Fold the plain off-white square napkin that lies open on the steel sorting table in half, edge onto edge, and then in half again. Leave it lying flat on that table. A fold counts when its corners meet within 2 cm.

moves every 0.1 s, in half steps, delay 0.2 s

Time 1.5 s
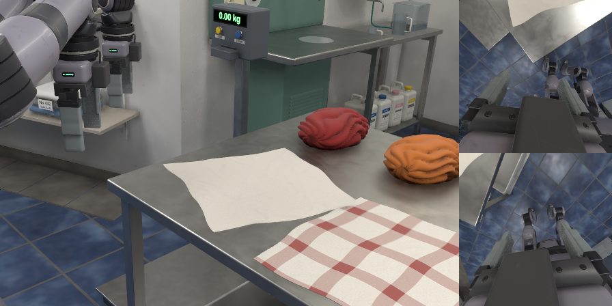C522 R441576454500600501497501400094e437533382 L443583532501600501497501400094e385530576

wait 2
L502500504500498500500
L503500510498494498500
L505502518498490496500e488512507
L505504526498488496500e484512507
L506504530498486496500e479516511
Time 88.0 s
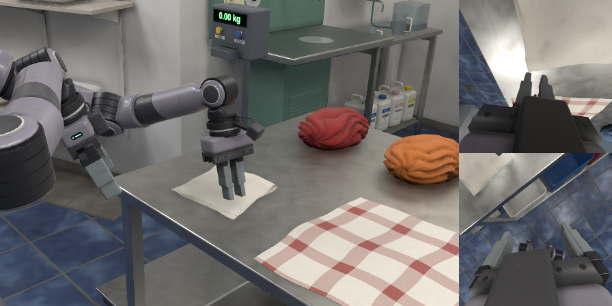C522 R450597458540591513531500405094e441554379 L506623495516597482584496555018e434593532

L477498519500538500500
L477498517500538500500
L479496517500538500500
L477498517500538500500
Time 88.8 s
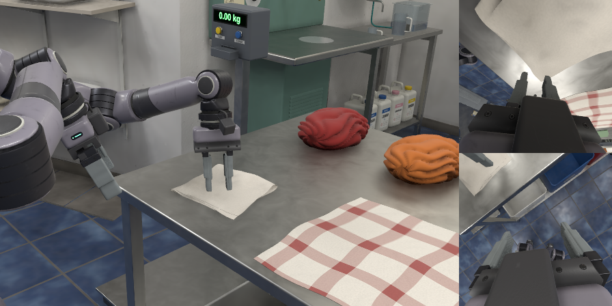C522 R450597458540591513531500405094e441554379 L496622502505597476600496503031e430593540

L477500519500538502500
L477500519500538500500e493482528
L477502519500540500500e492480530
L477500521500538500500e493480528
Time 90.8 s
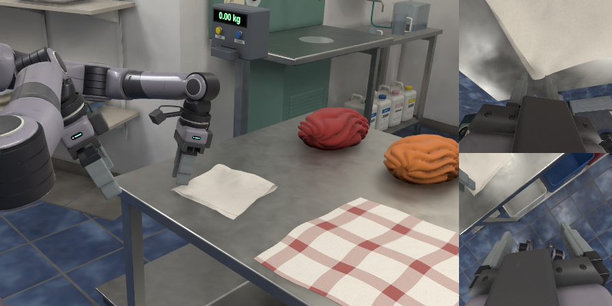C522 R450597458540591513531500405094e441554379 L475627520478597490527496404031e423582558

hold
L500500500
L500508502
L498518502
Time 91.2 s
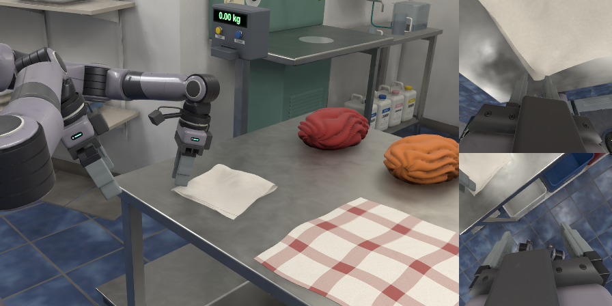C522 R450597458540591513531500405094e441554379 L475627521478597490524496403031e423582557

L498520502
L498518500
L500514500
L500512500
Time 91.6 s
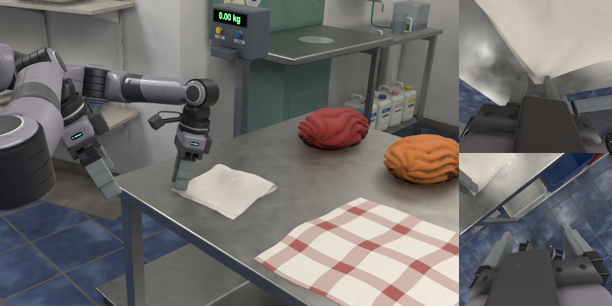C522 R450597458540591513531500405094e441554379 L475630521478597490524496403031e422583558

hold
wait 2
L500508500500500502490
L500508502500500502490
L498508504500500500490
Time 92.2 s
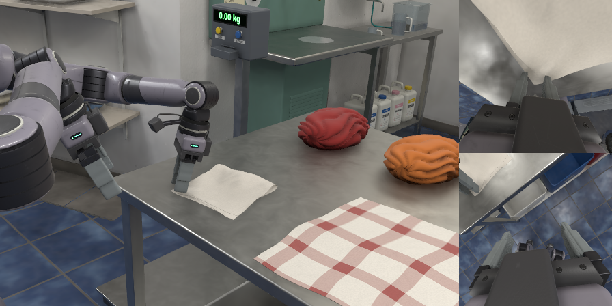C522 R450597457540591514531500405094e441554379 L475631521478597490524496403031e422584558

L498510508498500500500
L495508510498500500497
L495508510
hold
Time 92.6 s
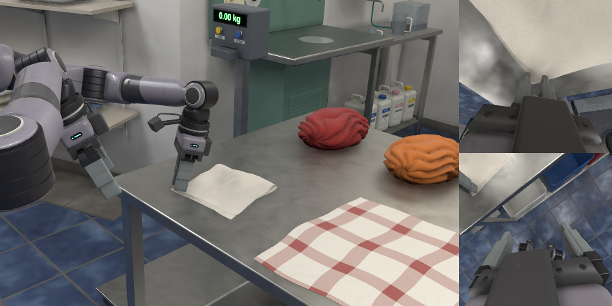C522 R450597457540591514531500405094e441554379 L475631521478597489524494403021e422584558

hold
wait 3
L498492502
L498478502
L500478500
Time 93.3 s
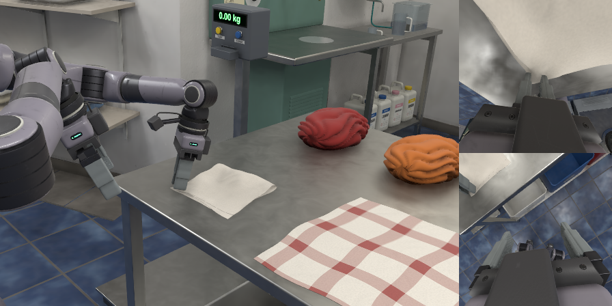C522 R450597457540591514531500405094e441554379 L474631522479597489524494403018e421584559

L500490500
hold
hold
hold
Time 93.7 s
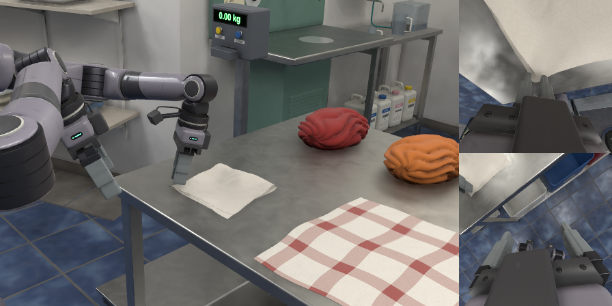C522 R450597458540591513531500405094e441554379 L474628523478597489524494403018e421583559

L500500498498504500514
L500500498498508500500
L500502498498508500500
hold
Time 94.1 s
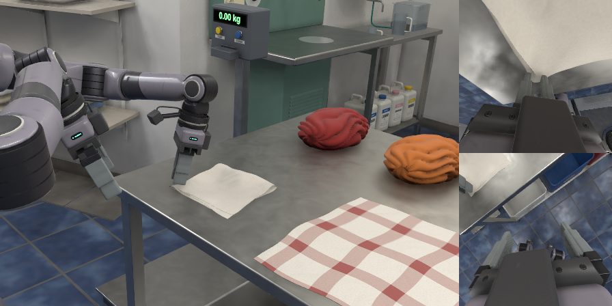C522 R450597458540591513531500405094e441554379 L474628523478597488522493403018e421583559

L500504500
L500506500
L500510500
L500512500
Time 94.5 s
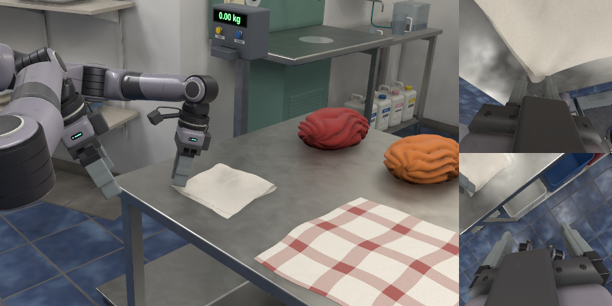C522 R450597458540591513531500405094e441554379 L474629522478597488520493402032e421583559

L500512500
L500510500
L498510500
L498510500
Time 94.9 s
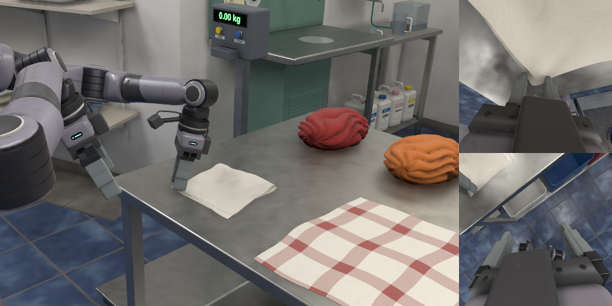C522 R450597458540591513531500405094e441554379 L474631522478597488520493402032e421584559

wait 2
L498510502500500502495
hold
L498510504
L498510506
hold
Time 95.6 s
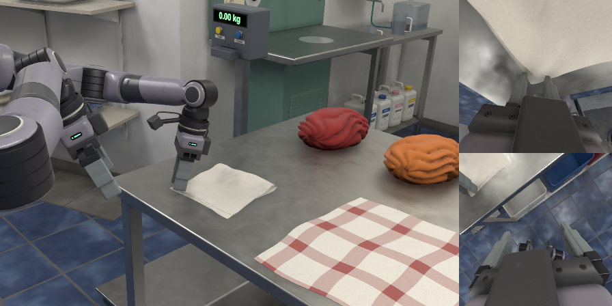C522 R450597457540591514531500405094e441554379 L474631522478597489520493402032e421584558

hold
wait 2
L498492502
L498478502
L500476502
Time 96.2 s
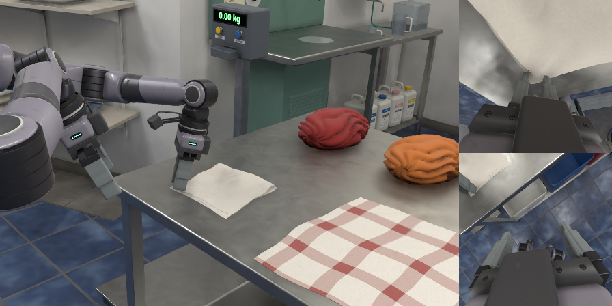C522 R450597457540591514531500405094e441554379 L474631523478597489519493402027e421584559

L500488500
hold
hold
L508498496502508500540
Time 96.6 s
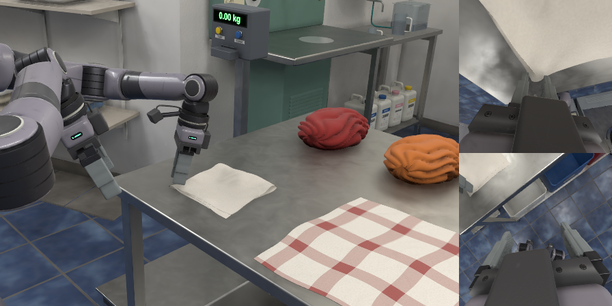C522 R450597458540591513531500405094e441554379 L474628523478597489520493402027e421583559

L517496491506518500540
L523498487510526501540e531482474
L525502489510528501540e533474474
L524504491510526501540
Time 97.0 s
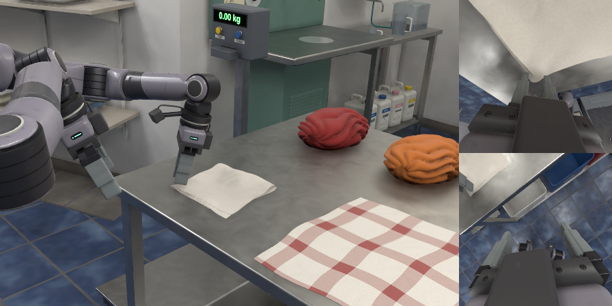C522 R450597458540591513531500405094e441554379 L476628522476597493511496401027e425581555

L520506491508522500517
hold
L504502500502504498500
hold
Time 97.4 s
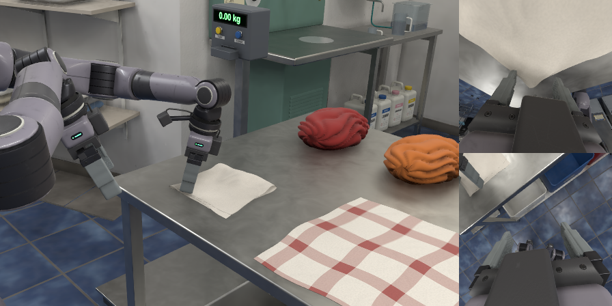C522 R450597458540591513531500405094e441554379 L480628520475597504494502400073e430579551

L500500500
hold
hold
L500508500
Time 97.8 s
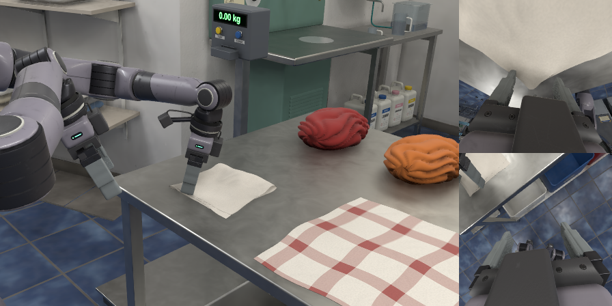C522 R450597458540591513531500405094e441554379 L481628520476597504494503400073e430579551

L500518500
L500522500
L500518500
L500510500
hold
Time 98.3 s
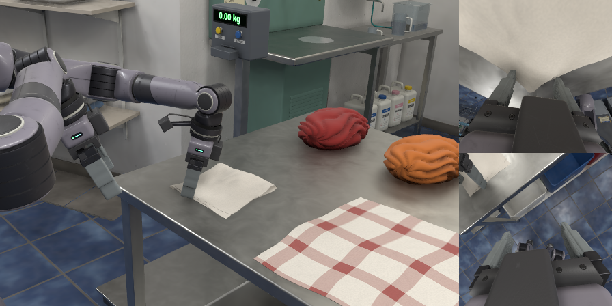C522 R450597458540591513531500405094e441554379 L481631520476597504494503400073e429580550

hold
hold
L498510504502500502506
L500510506
hold
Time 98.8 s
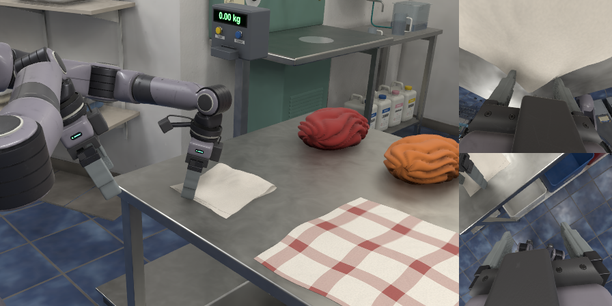C522 R450597457540591513531500405094e441554379 L481631520477597504494502400073e429580550

hold
L498510504502500500500
hold
hold
hold
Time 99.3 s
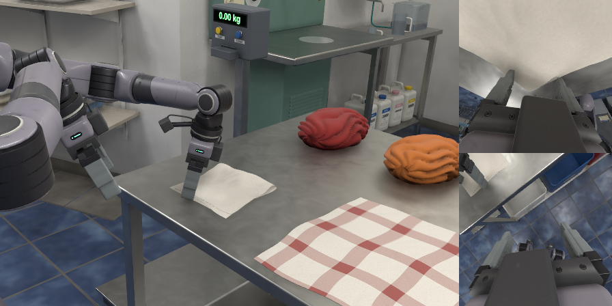C522 R450597457540591514531500405094e441554379 L481631520476597503493502400079e429580551

L498508506502498502509
L498508508502496502500
L497508510502494502500
L497510510
hold
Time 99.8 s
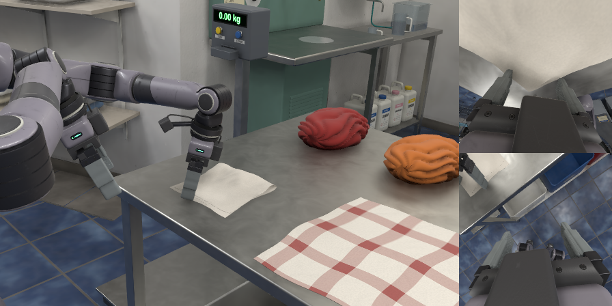C522 R450597457540591514531500405094e441554379 L481631521476597503495502400088e429580551

L498508506502498500500
hold
hold
hold
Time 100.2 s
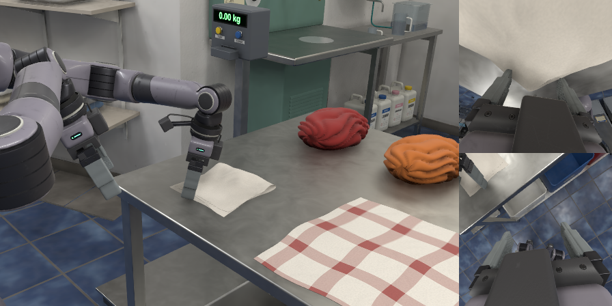C522 R450597457540591514531500405094e441554379 L481631522477597502497502400088e429580552

hold
L500492500502502500500
L504474498500504498500
L511462489496514492500
L517462481495522488500
L525470473493528484500
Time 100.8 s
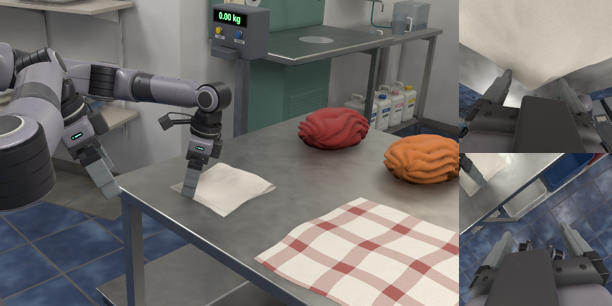C522 R450597458540591513531500405094e441554379 L481628521478597502494501400088e429579552

L532478468491530481500
L534486464491530481500
L534492462491530481500
L534498460491530481500
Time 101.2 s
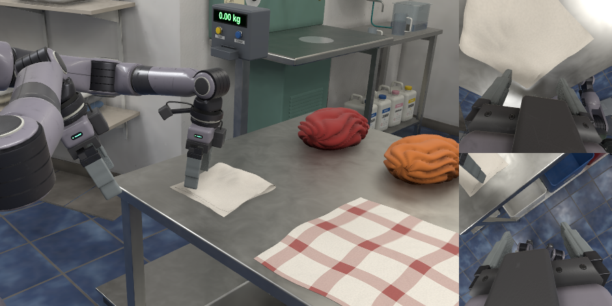C522 R450597458540591513531500405094e441554379 L486623517488599501477498403088e430577551

L534502460491530480500
L534504460491530480500
L534504460491530481500
L534506460491530481500
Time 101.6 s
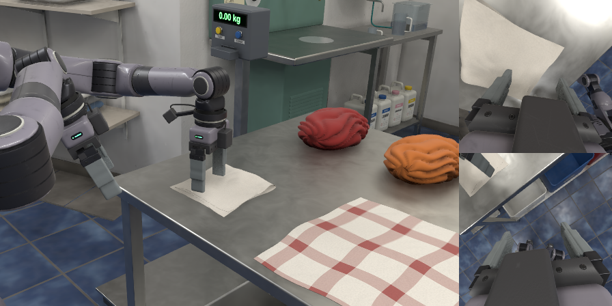C522 R450597458540591513531500405094e441554379 L494622507503600495453497412088e432578548

L532508462491528481500e507500490
L528508465491524483500e504502492
L523504473493520488500
L513504485496512492500
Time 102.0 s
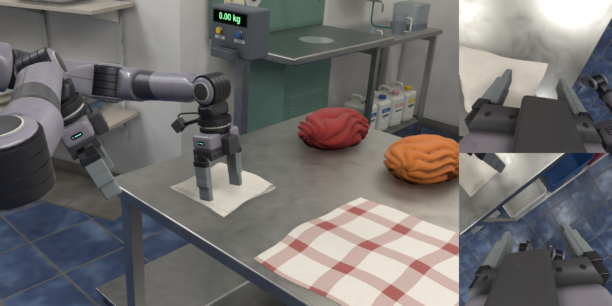C522 R450597458540591513531500405094e441554379 L501623499514598487436499424088e433579545

hold
L500500500
hold
L500500500500500500460
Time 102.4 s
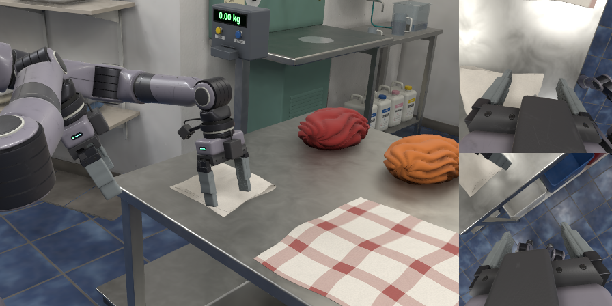C522 R450597458540591513531500405094e441554379 L503624496518597483430501429088e433579545

L500508498502500498460
L502516498504500498460
L502522498504500496460
L504520498504500496471
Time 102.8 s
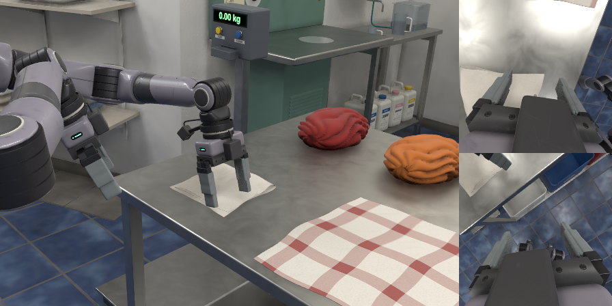C522 R450597458540591513531500405094e441554379 L503625496519597484430502428071e433579545

L502516498504500496500
L502512498
hold
hold
